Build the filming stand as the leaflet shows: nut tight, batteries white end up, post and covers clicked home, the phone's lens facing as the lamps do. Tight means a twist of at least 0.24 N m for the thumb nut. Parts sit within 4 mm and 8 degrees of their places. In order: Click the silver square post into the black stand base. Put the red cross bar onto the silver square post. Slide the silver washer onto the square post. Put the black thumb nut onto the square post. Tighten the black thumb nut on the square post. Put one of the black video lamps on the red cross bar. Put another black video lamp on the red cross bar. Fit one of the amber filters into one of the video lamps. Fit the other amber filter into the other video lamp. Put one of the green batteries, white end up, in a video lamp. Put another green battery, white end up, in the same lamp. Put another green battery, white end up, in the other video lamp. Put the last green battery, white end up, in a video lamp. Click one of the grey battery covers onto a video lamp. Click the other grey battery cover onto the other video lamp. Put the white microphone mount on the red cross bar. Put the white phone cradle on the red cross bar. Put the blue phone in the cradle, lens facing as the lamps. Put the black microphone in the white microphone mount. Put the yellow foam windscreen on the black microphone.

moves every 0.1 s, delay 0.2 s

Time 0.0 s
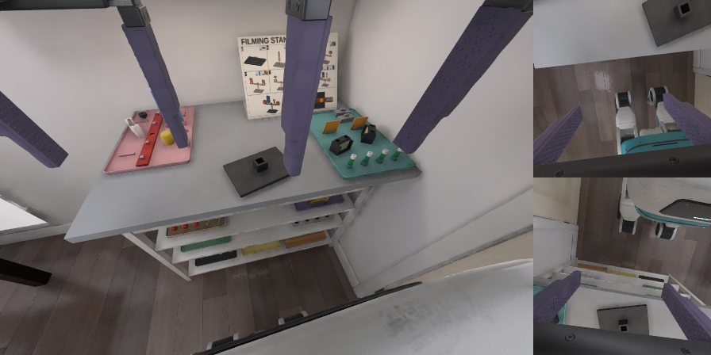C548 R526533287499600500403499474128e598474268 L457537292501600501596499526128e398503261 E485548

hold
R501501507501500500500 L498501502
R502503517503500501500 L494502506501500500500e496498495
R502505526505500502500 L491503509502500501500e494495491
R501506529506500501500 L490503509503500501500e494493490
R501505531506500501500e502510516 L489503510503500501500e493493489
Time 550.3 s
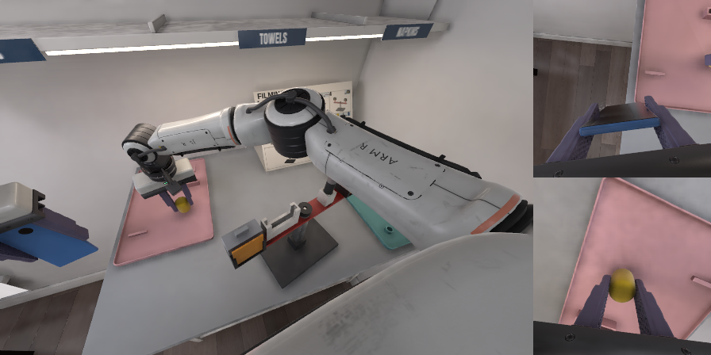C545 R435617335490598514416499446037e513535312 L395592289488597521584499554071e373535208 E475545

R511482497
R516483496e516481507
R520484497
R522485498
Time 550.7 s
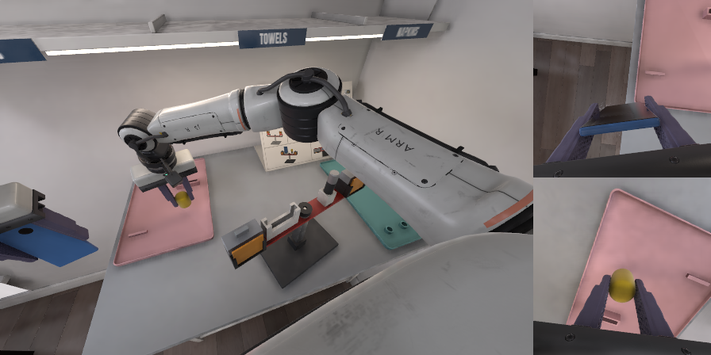C545 R439609334490598514416499446037e518529315 L395592289488597521584499554071e373535208 E475545

R524486498
R528487497
R532488495
R534486494
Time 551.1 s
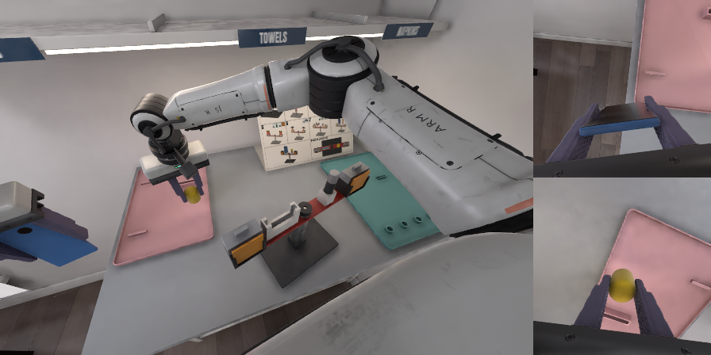C545 R450602332490598514416499446037e528521318 L395591289488597521584499554071e373535208 E475545

R534484495
R533484497
R532483498
R531481497
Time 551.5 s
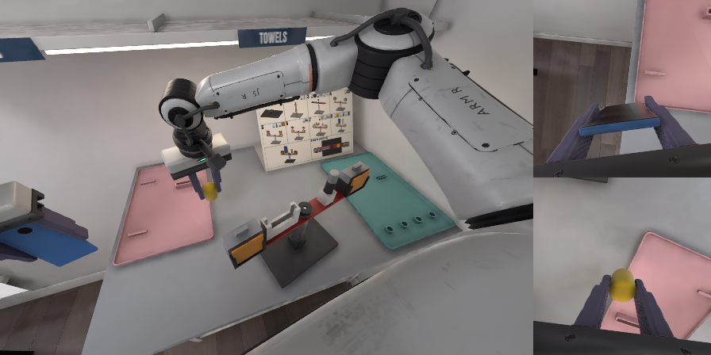C545 R464595330490598514416499446037e542515322 L395592289488597521584499554071e373535208 E475545

R530479496500500499500
R528479496
R526479497
R526479498e525489495
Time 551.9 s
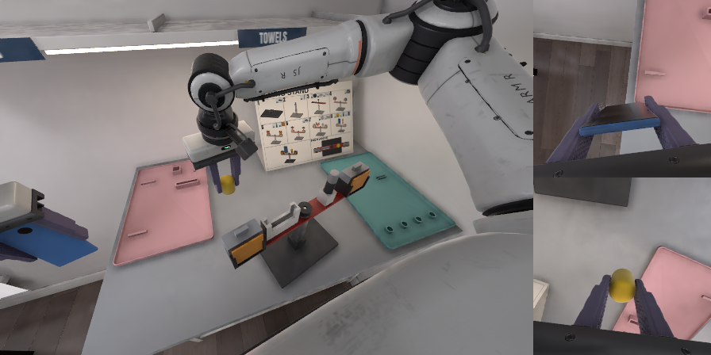C545 R478587329490598515416499446037e557510322 L395592289488597521584499554071e373535208 E475545

R526479498
R526478498
R525477497
R525477497
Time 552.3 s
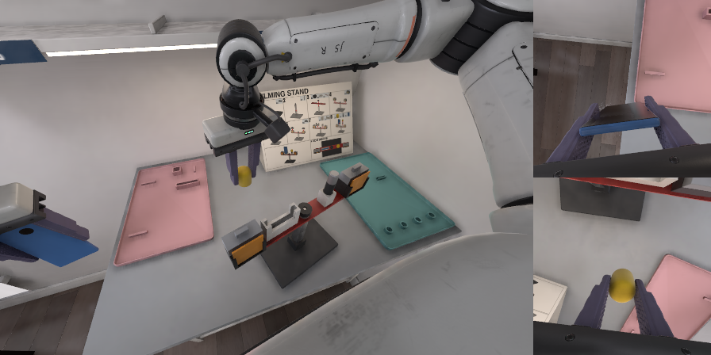C545 R491577328490598515416500446037e572506319 L395592289488597521584499554071e373535208 E475545

R526479498
R527480496
R527481495
R526483494e523498488
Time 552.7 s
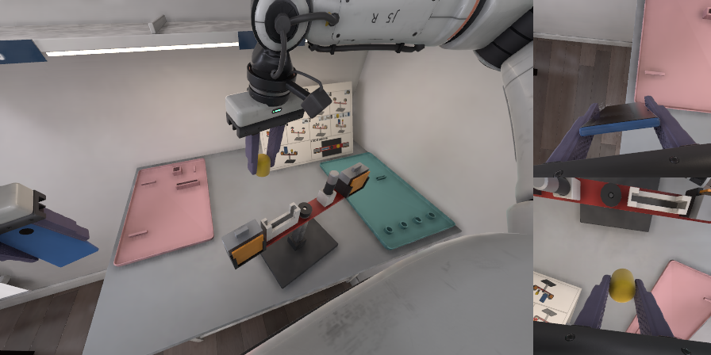C545 R502567326490598515416499446037e584505315 L395592289488597521584499554071e373535208 E475545

R525485495
R526484495
R526483494
R526485494
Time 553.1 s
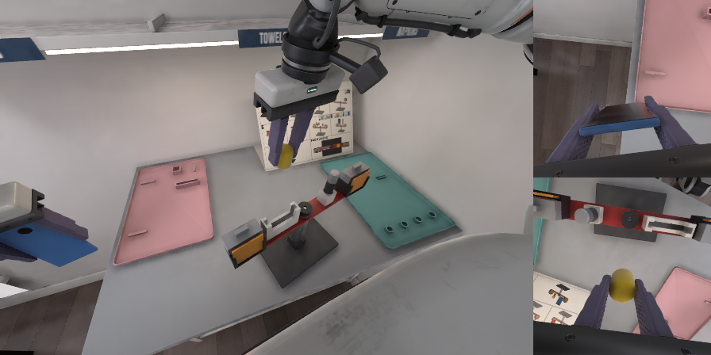C545 R512560324490598515416500446037e592504311 L395592289488597521584499554071e373535208 E475545

R526488493
R525492493
R524494493
R522497492e517506489
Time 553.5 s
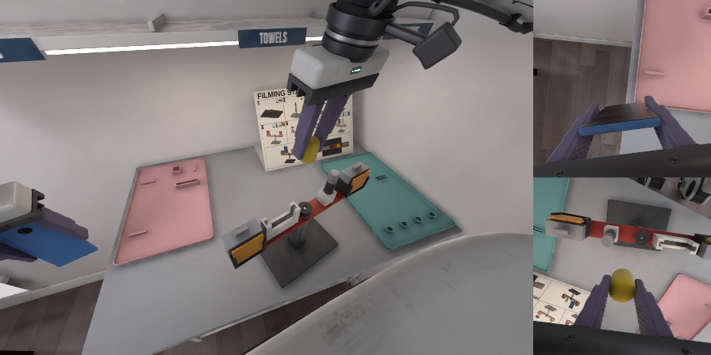C545 R524554321490598515416500446037e602506307 L395592289488597521584499554071e373535208 E475545

R520499491
R518502490
R515504491
R508502495
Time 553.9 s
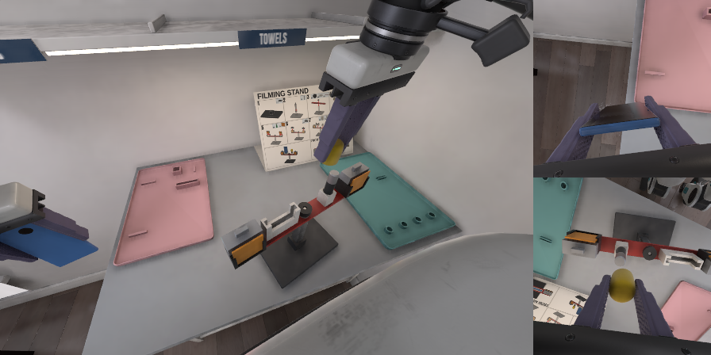C545 R533553318490598515416500446037e610510302 L395592289488597521584499554071e373535208 E475545

hold
R500500500
hold
hold
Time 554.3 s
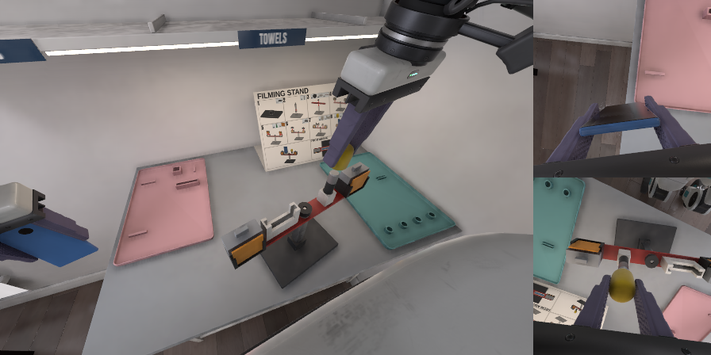C545 R536554316490598514416500446037e613513300 L395592289488597521584499554071e373535208 E475545

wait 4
R500501499
hold
R500502499500499500500
R501503499
R501503499
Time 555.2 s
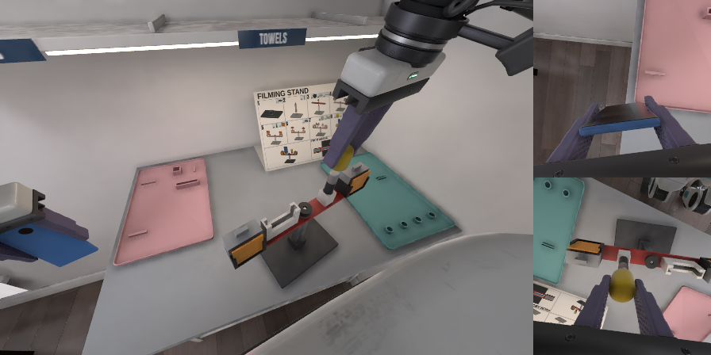C545 R536554316491599514416500446037e613513300 L395592289488597521584499554071e373535208 E475545

R500503499
R500504499
R501504500
R501503500
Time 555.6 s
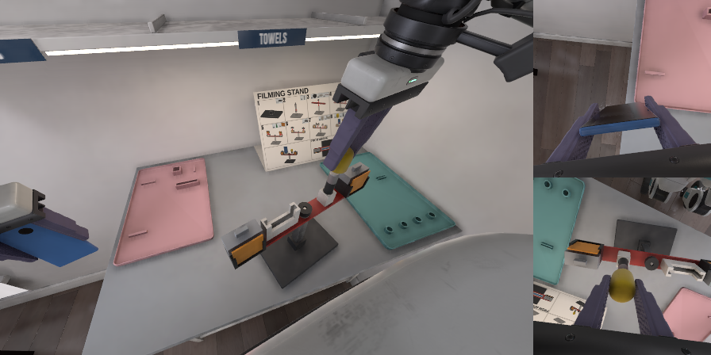C545 R536555315490599514417500445037e613514300 L395592289488597521584499554071e373535208 E475545

R501503499
R501503499
R501503500
hold
